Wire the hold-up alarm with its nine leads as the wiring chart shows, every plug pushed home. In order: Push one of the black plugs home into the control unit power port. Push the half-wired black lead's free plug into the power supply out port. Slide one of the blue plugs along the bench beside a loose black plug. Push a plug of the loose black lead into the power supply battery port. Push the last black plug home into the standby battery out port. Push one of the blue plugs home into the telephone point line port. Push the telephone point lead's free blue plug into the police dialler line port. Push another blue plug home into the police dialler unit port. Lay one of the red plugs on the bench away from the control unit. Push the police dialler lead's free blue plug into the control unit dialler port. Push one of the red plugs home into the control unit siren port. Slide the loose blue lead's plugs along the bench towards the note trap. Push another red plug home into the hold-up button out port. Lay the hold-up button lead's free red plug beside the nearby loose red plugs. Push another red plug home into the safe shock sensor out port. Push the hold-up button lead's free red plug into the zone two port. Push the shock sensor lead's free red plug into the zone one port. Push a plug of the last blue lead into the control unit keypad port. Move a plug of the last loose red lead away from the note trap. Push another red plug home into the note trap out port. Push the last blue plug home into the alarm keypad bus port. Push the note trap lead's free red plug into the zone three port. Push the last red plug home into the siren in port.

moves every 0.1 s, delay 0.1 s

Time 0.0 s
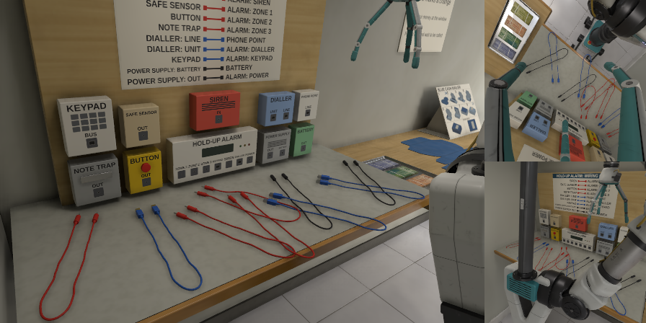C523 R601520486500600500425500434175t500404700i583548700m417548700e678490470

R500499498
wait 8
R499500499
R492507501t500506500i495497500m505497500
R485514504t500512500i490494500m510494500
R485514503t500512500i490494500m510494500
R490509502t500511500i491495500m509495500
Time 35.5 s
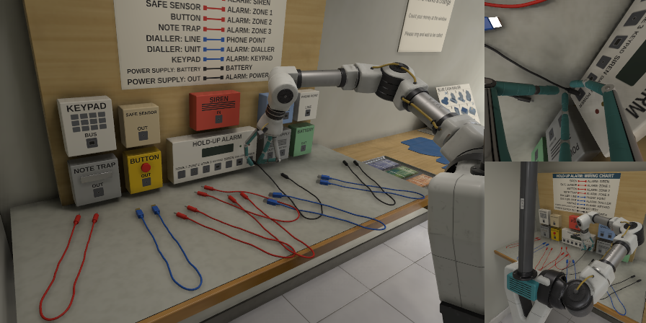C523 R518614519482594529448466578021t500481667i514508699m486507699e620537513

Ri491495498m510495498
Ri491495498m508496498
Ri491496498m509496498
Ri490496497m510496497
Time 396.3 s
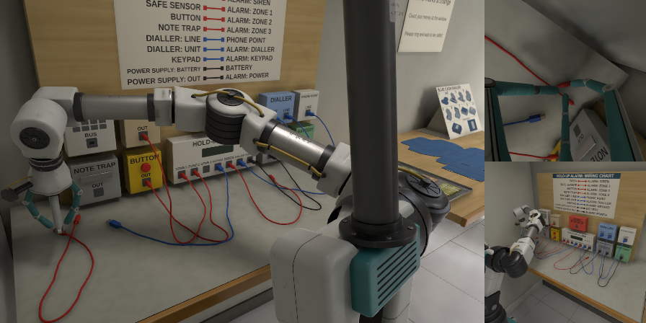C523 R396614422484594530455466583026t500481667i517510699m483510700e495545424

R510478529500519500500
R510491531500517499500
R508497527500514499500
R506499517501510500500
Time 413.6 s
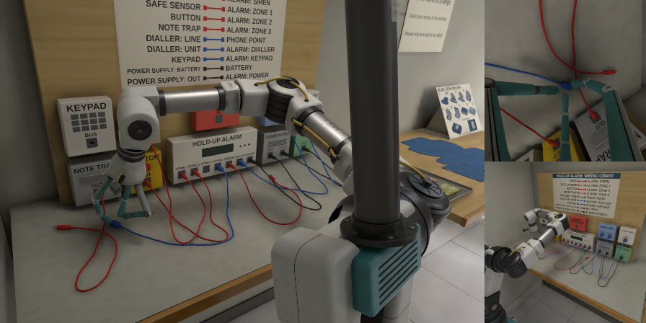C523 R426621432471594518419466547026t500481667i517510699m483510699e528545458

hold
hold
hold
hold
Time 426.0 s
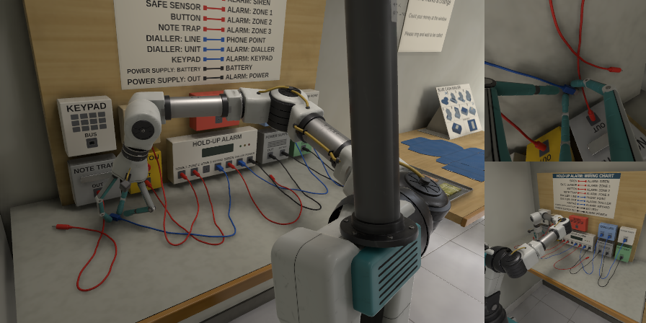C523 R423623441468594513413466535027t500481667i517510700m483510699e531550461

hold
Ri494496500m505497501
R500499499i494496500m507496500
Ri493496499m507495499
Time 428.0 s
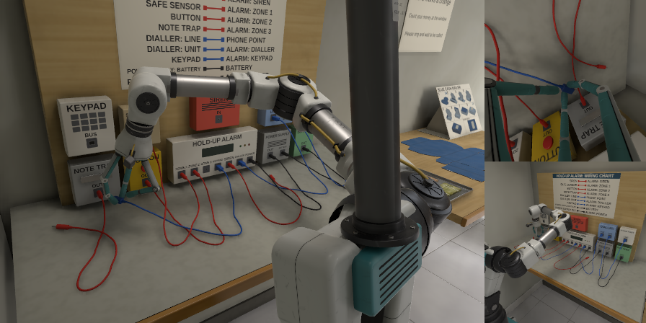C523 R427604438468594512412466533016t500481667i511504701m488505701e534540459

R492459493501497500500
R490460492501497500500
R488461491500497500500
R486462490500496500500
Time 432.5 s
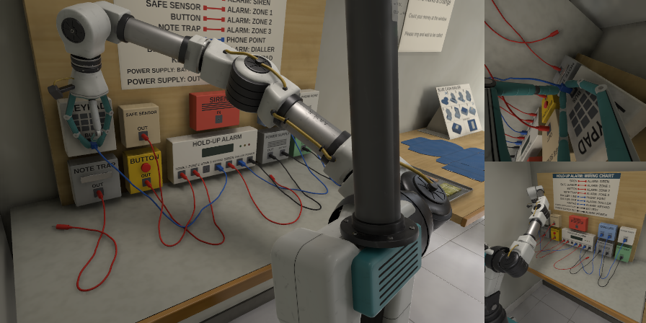C523 R408576452485596525449471581015t500481667i510500700m487501701e507531431

hold
R502500498
R503500495
R504500494
hold
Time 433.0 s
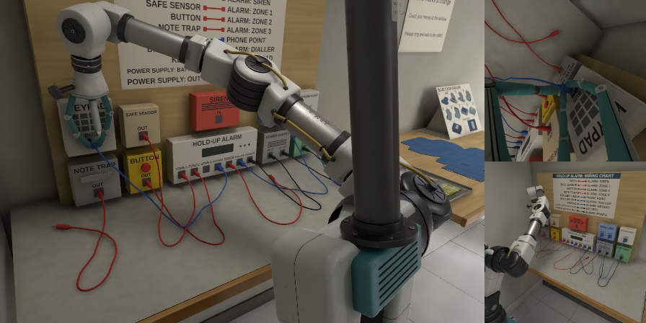C523 R409576452485595525450470581016t500481667i510502701m487503701e508530431

hold
hold
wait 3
R500499497
hold
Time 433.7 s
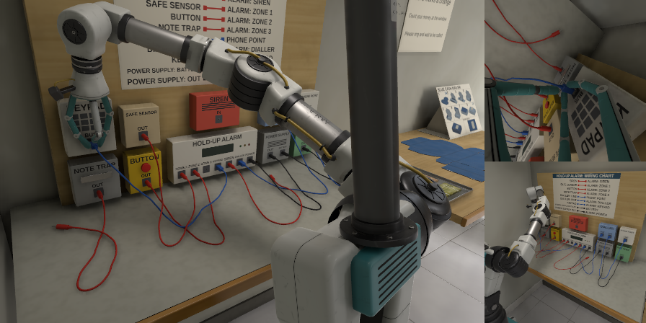C523 R409576451485595526450470581016t500481667i510504701m487505701e508530432

hold
Ri506503500m493504500
Ri505502499m494503500
Ri505502499m494503499
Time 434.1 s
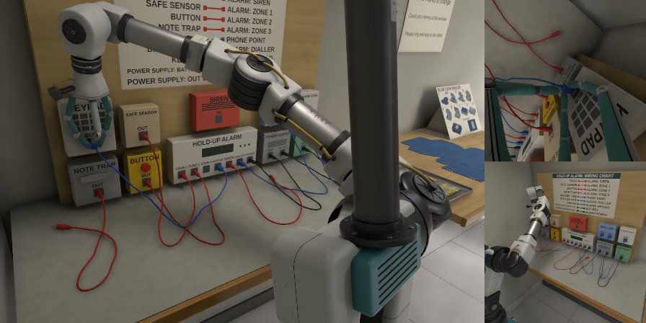C523 R409576451485595525450470581020t500481667i512505701m485506701e508530432

Ri505503499m498502499
Ri503503500m501501499
Rm501501499
Rm501501500
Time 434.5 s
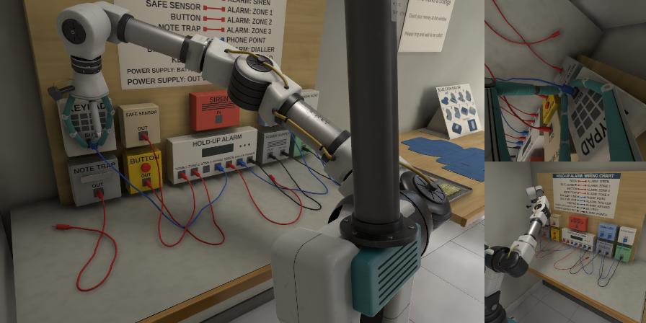C523 R409576451485595525449470581026t500481667i518509700m482510700e508530432

Ri500501500m501501500
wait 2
R506501493502498501500
R510502487504497503500
R511501487504497503500
hold
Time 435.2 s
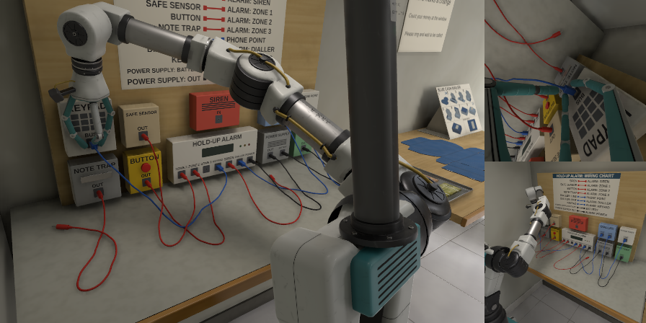C523 R411577449483595528448467579026t500481667i517510700m483510700e512528435

hold
hold
hold
hold
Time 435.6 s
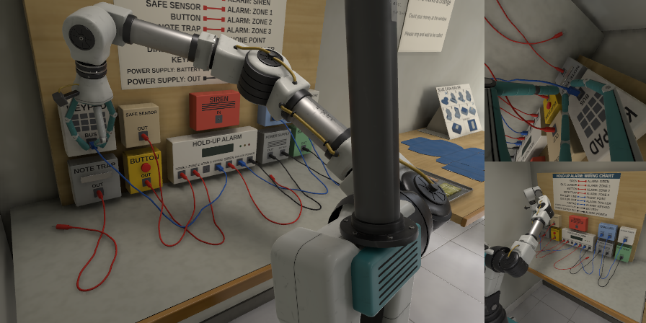C523 R412577448481594529448466578026t500481667i517510700m483510700e513527436

Ri489494497m510494497
hold
Ri490495498m510494498
Ri491495498m509495498
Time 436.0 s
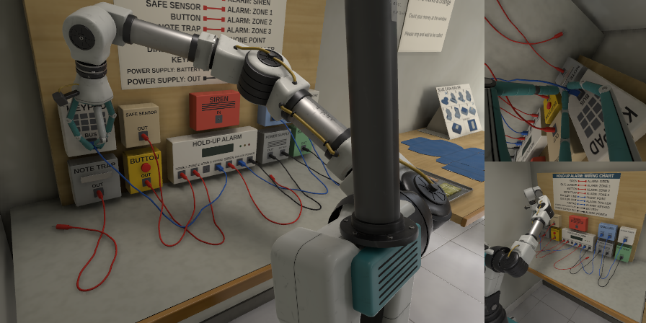C523 R412577448481594529448466578012t500481667i508504697m492504698e513527436

Ri492495498m508496498
Ri491495498m510496498
Ri489496497m511496497
Ri487496495m513496496
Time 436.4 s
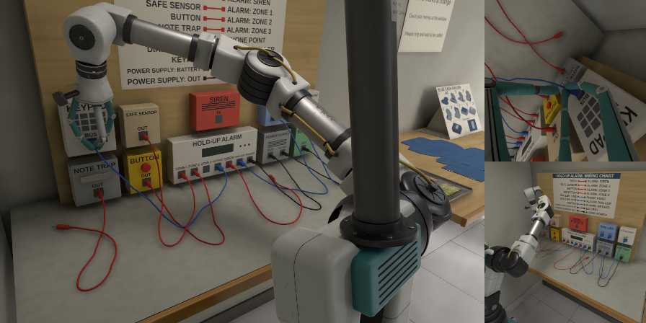C523 R412577448481594529448466578009t500481667i506502699m494502699e513527436

Ri486496494m514497494
Ri485497494m515497494
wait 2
R499498500
R497497503
R495496506
R493496509
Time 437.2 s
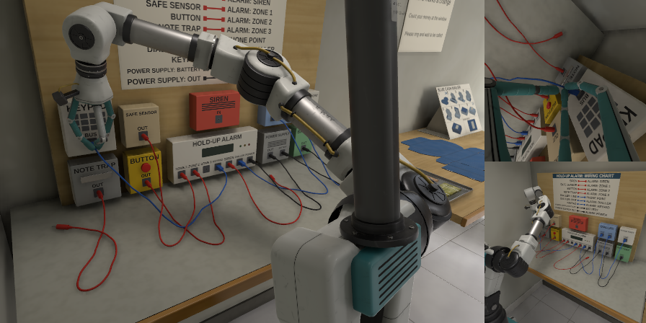C523 R411577449481594528448466578008t500481667i506501698m494501698e512528435

R492496511
R492496513i490504497m508503498
R491497514i490507498m505505499
R491498514i493508500m504508501
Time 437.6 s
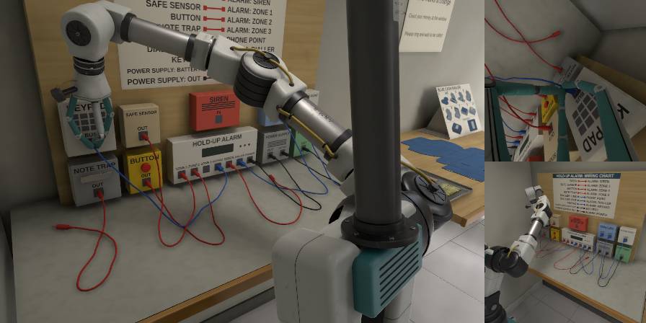C523 R410575451482594528448467578012t500481667i506494696m493493696e510529433

R491500513i495510501m504510501
R493501513i498512502m503512502
R496501511i493510500m508510500
R497501511
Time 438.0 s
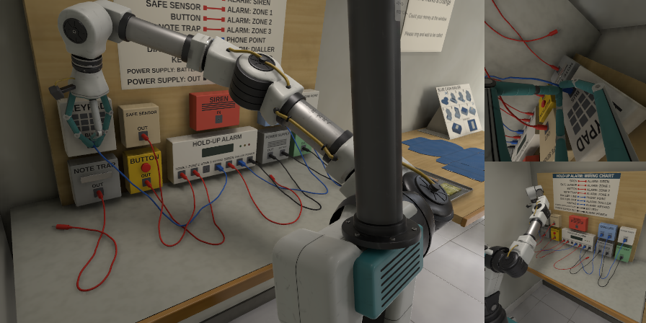C523 R408575452482594527447467578018t500481667i505489695m492488695e508530432

R497500510
R497499508
R496500507
R497501505
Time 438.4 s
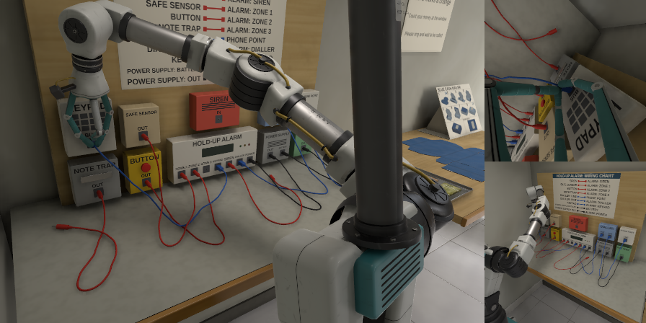C523 R408575453482594528447467578020t500481667i505487694m492486694e508530432

R501502500
R506502493
R510502488
R511502486
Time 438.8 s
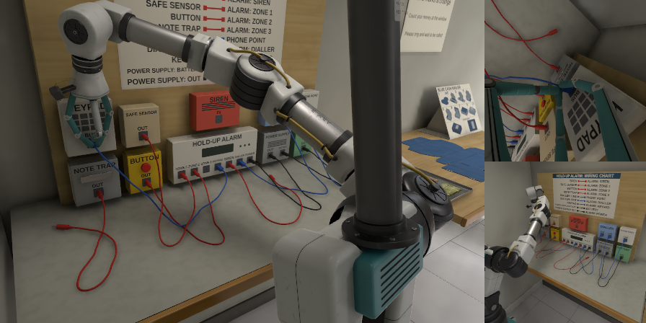C523 R409576452482594528448466578013t500481667i505493696m492492696e510529434

R509501488i492505499m508504499
R506499491i491498496m508498497
Rm507496497
Ri491497496m507498497
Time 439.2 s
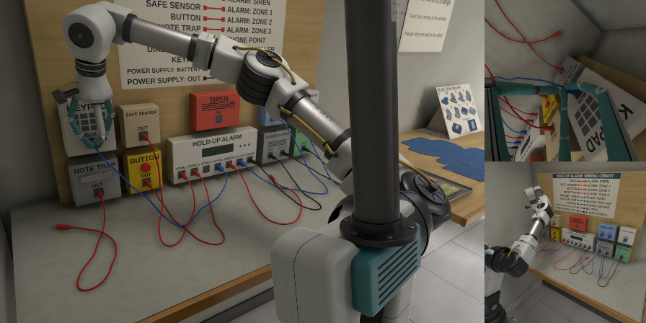C523 R411576449481594529448466578007t500481667i505501697m494500698e513527436

R501499497i495506500m505506500
hold
hold
hold
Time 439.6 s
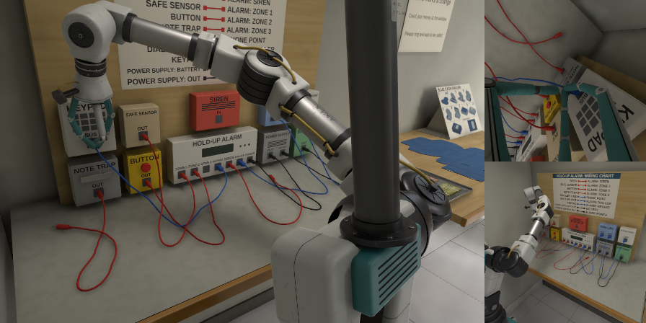C523 R412576448481594528448466578007t500481667i503503697m494503698e513527435

Ri510504502m492505501
hold
Ri510504502m492504501
Ri507503501
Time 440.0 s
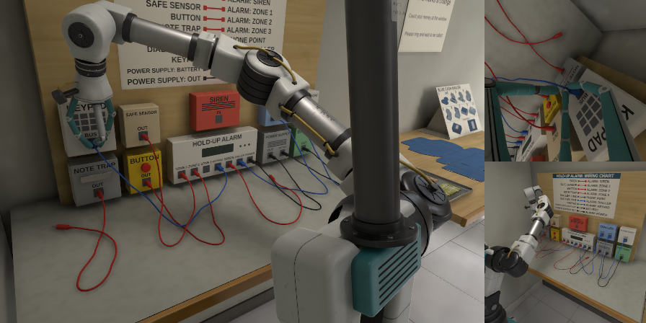C523 R411576448481594528448466578020t500481667i512507699m486508699e513527435

Ri503502500
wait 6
R500499499
hold
hold
R501500499
hold
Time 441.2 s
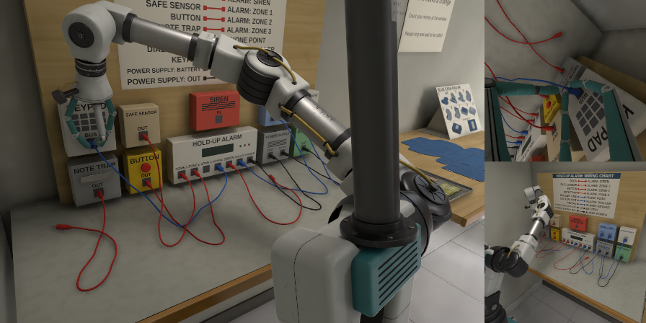C523 R411576448481594529448466578023t500481667i515509699m485508700e513527436

hold
R500499499
R501493495500499500500
R504484489500497500500
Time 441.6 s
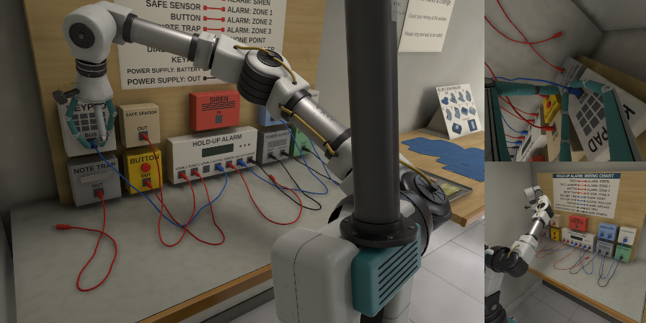C523 R412576448481594528448466578023t500481667i515509699m485508700e513527436

R504479475500492500500
R502481459501485500500
R495496450501480500500
R487516452500477500500
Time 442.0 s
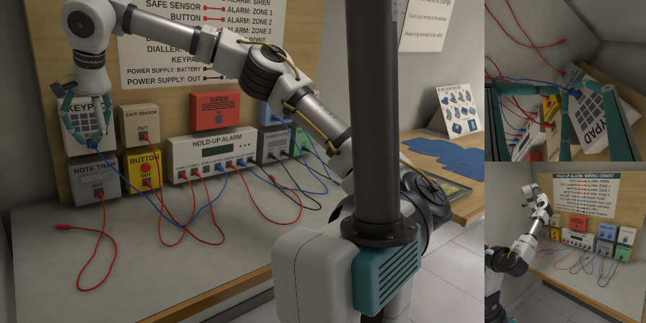C523 R412571438478594526438465571023t500481667i515509699m485508700e514524434

R482537465500476500500
R480552481500476500500
R481558492500476500500
R482558498500476500500
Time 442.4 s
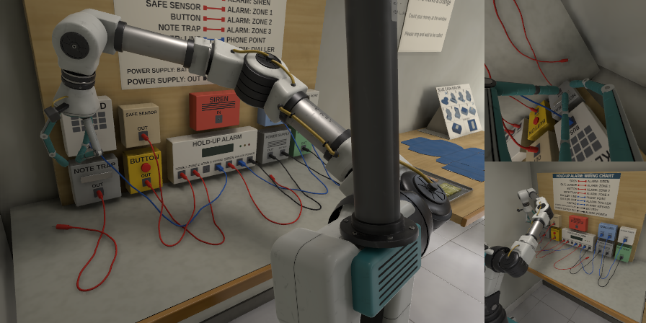C523 R405585429472594520422465552023t500481667i515509699m485508700e511532437

R484553501500476500500e495534516
R486546502500476500500
R489537502500479500500
R491529501500483500500
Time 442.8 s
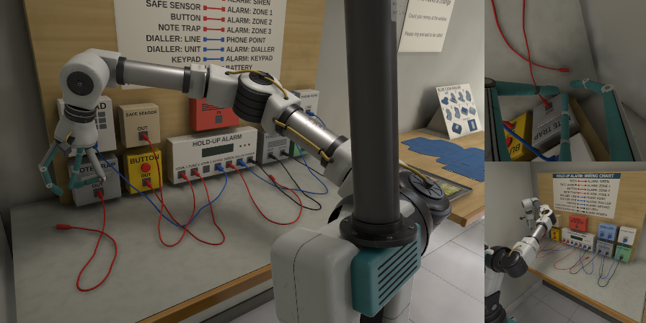C523 R400601430468594512411466530023t500481667i515509699m485508700e510542442

R493521500500489500500
hold
R498504499
hold
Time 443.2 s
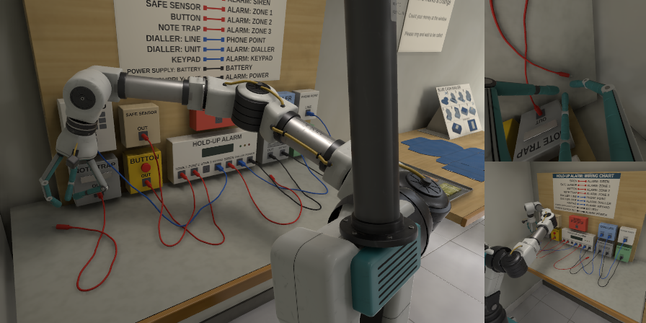C523 R398606430467594508408466521023t500481667i515509699m485508700e509546443

hold
hold
R499512496
R498526494500499500500
R497538493
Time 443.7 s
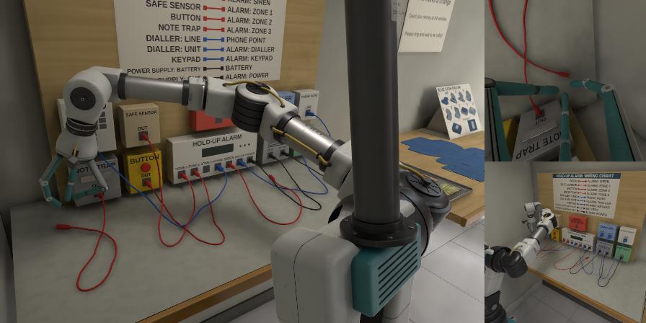C523 R398608430467594508408466521023t500481667i515509699m485508700e509547443

R497540494
R498534496500499500500
R499525497
R499514498
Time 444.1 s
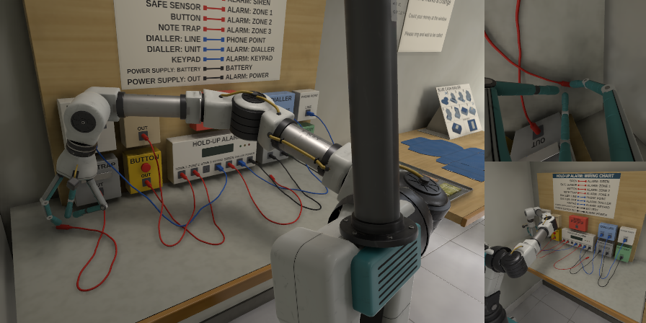C523 R397620428467594508408466520023t500481667i515509699m485508700e508553444

R500506499
hold
hold
hold
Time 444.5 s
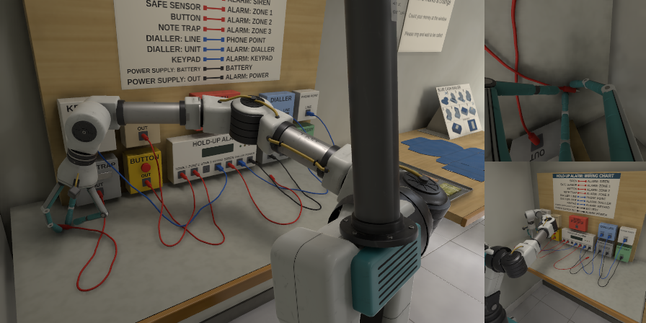C523 R396623428467594508408466520023t500481667i515509699m485508700e508554445

Ri495497501m506497500
Rm505497501
Ri494496500
Ri493496499m505497501
Ri492495499m506496500
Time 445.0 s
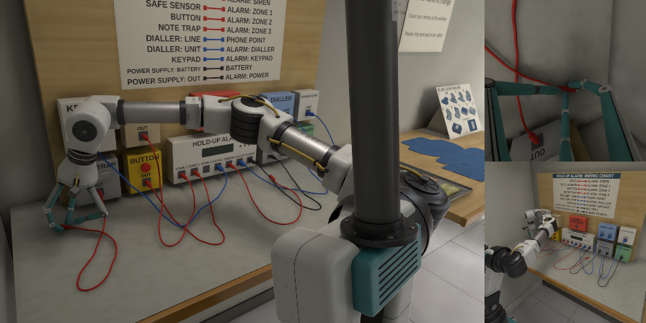C523 R396623428467594508408466520018t500481667i512506700m489507701e508554445

R500501499i491495498m508495499
Ri489495497m510494496
Ri489496496m510494496
Ri488498496
